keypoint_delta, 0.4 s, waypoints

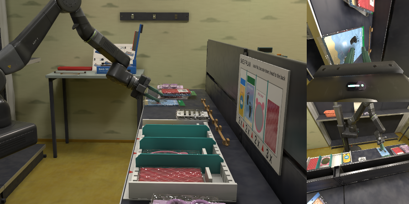R 27 313 1524, 87 49 4, 49 -87 2, 23. Base. Camera 342, 0 22 98, 100 0 0

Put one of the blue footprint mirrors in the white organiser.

R483501499499504501503497501 B500500500
